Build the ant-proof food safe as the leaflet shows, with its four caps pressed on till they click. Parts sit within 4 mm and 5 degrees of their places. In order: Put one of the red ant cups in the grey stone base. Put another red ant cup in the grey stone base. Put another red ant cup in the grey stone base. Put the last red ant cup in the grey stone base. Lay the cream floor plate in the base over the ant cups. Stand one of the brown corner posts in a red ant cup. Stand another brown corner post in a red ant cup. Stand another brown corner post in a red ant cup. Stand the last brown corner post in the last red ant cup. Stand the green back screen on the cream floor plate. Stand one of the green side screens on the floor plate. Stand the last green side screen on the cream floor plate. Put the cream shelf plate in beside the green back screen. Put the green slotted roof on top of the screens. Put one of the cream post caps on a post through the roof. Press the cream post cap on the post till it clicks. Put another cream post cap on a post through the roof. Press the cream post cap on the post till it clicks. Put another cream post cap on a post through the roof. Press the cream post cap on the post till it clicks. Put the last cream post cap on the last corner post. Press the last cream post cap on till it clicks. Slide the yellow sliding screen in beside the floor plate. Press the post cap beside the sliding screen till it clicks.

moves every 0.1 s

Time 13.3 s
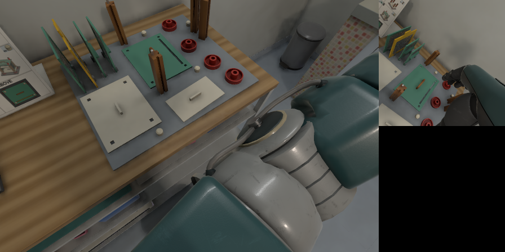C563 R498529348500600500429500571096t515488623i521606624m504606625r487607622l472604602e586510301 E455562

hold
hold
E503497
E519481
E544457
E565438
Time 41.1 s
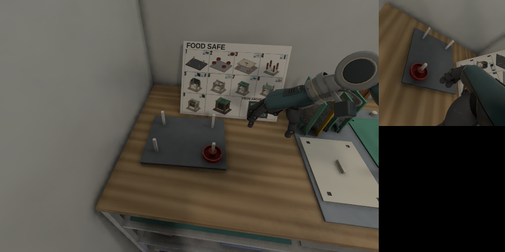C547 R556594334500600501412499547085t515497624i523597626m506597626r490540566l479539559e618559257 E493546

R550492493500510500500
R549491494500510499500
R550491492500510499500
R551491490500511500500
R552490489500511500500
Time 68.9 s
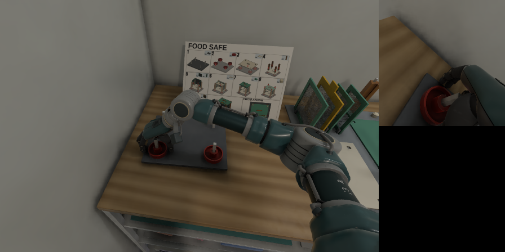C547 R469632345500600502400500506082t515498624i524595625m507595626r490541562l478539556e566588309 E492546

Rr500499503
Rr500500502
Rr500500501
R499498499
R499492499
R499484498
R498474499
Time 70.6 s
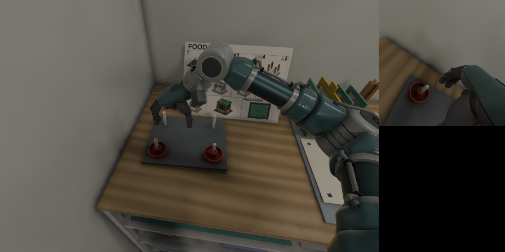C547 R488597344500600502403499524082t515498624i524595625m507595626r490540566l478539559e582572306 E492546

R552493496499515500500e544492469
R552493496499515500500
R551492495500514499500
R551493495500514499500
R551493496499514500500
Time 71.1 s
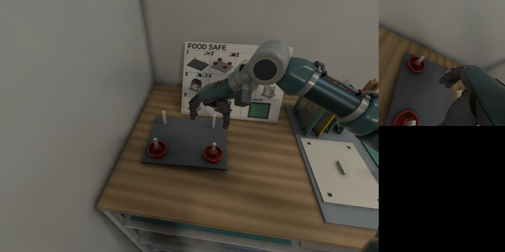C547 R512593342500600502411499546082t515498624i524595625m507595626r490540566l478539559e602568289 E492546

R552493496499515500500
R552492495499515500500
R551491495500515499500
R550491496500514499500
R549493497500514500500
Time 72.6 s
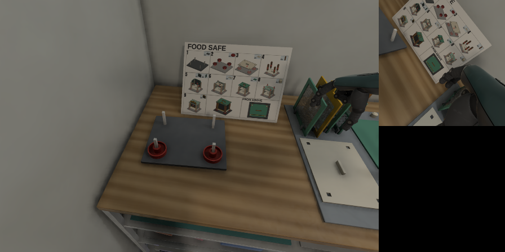C547 R594583337499600500471499596082t515498624i524595625m507595626r490540566l478539559e621553237 E492546

R538495495499512499500
R530495497500509500500
R525496498500507500500
R517497499500505500500
R511498499500503499500
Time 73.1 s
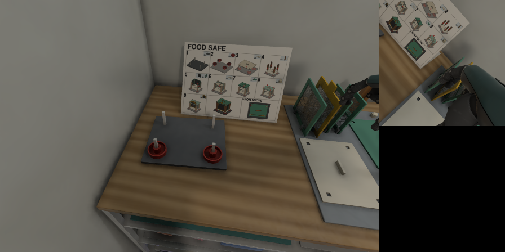C547 R609581336499600500487500599082t515498624i524595625m507595626r490540566l478539559e621551233 E492546

R505498499500502499500
hold
hold
hold
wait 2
B499497500
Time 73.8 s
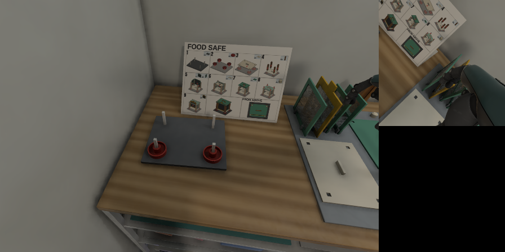C547 R611581336500600500488500599082t515498624i524595625m507595626r490540566l478539559e621551233 E492546

B498493500
B497487500
B495482500
B494477500
B492472499
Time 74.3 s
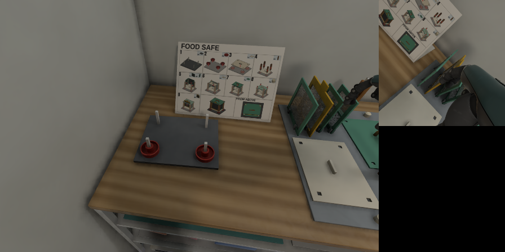C547 R611581336500600499488501599082t515498624i524595625m507595626r490540566l478539559e621551232 E492546

B492468499
B490464499
B490460500
B488457500
B488454500
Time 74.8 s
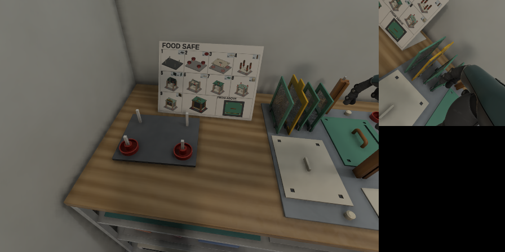C547 R611581336500600499488501599082t515498624i524595625m507595626r490540566l478539559e618551233 E492546

B487452499
B487451499
B487450499
B487449499
B486449499
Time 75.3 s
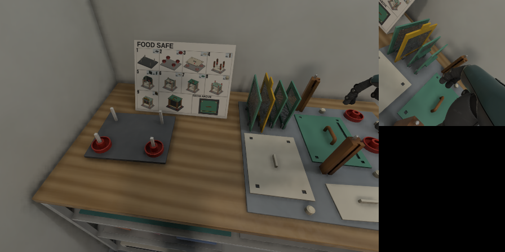C547 R611581336500600500488500599082t515498624i524595625m507595626r490540566l478539559e618551233 E492546

B486450500
B487451500
B488452500
B488455499
B488458499
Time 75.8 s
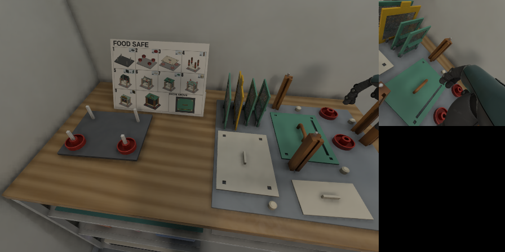C547 R611581336500600500488500599082t515498624i524595625m507595626r490540566l478539559e618551233 E492546

B489461499
B491464500
B492469500
B493474500
B494478499
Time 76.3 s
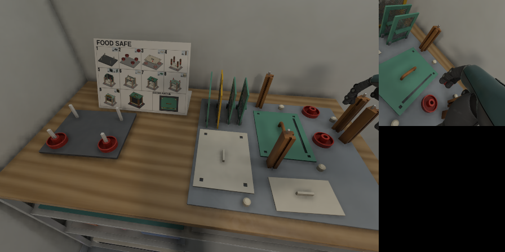C547 R611581336500600500488500599082t515498624i524595625m507595626r490540566l478539559e619551233 E492546

B496483500
B497488500
B498494500
hold
hold
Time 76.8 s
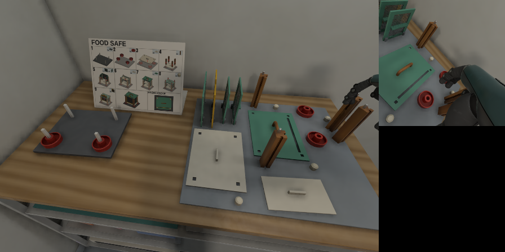C547 R611581336500600500488500599082t515498624i524595625m507595626r490540566l478539559e620551233 E492546

hold
hold
hold
E492498
E468494
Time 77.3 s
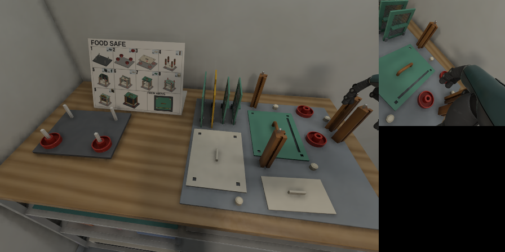C547 R610581337500600500487500599082t515498624i524595625m507595626r490540566l478539559e620551234 E492546

E434487
E403481
E386477
E390478
E413482
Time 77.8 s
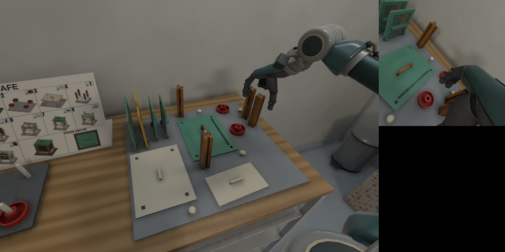C541 R546583376500600500442500582082t515498624i524595625m507595626r490540566l478539559e604553290 E464540

hold
hold
hold
hold
hold
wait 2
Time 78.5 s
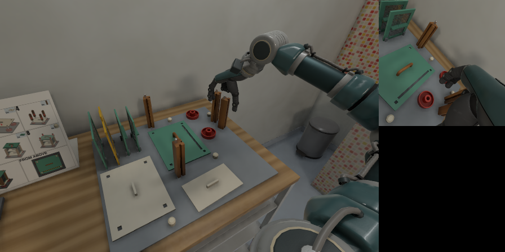C540 R526583381500600500432500574082t515498624i524595625m507595626r490540566l478539559e594554303 E456539

R498504502
R496510507
R493519513
R491525518
R488532522
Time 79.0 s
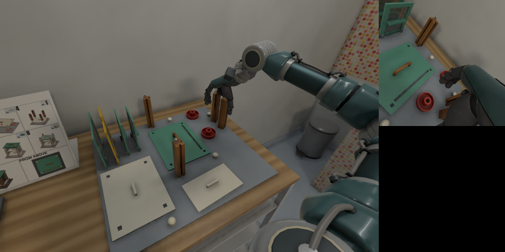C540 R523592388500600499432501574082t515498624i524595625m507595626r490540566l478539559e592555307 E456539

R486534525
R488535525501499500500
R491532523
R495529517
R497526512
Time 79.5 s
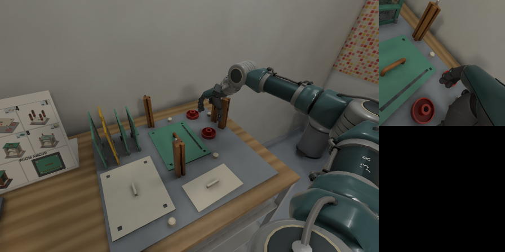C540 R519609399500600500431501573082t515498624i524595625m507595626r490540566l478539559e585559316 E456539

R499525508
R499524507
R501525505
R502526504
R502525502
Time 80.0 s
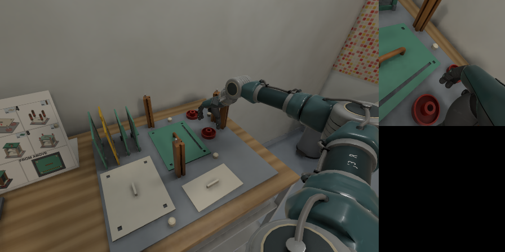C540 R519621403500600500432500573082t515498624i524595625m507595626r490540566l478539559e582562318 E456539

R502521502
R502515501
R501509500
R500504498
R500501498
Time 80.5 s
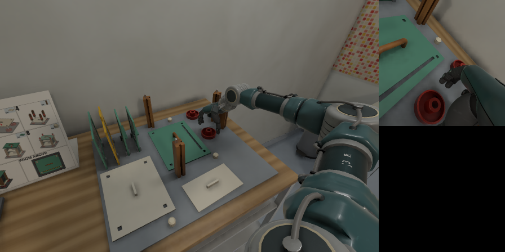C540 R520628404500600500432500573082t515498624i524595625m507595626r490540566l478539559e581563319 E456539

hold
hold
R499503499
R499508500
R499512500
R500512499
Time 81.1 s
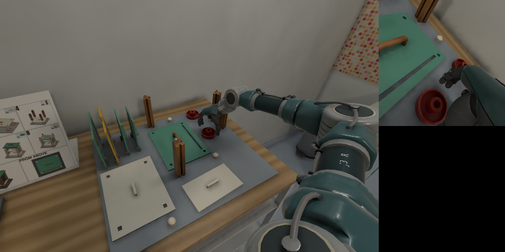C540 R520631405500600500432500573082t515498624i524595625m507595626r490540566l478539559e580564320 E456539

R501511498
R501510499
R500509499500501501500
R499507500
R499504499
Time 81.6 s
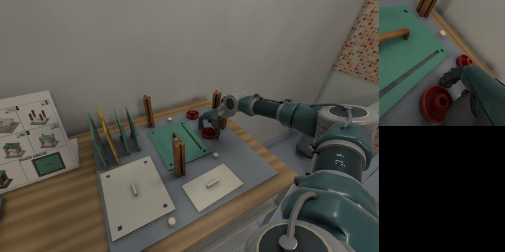C540 R520637405499600500432500574082t515498624i524595625m507595626r490540566l478539559e579565321 E456539

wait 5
R499498498
hold
hold
hold
Rt500503500i500498500m500498500
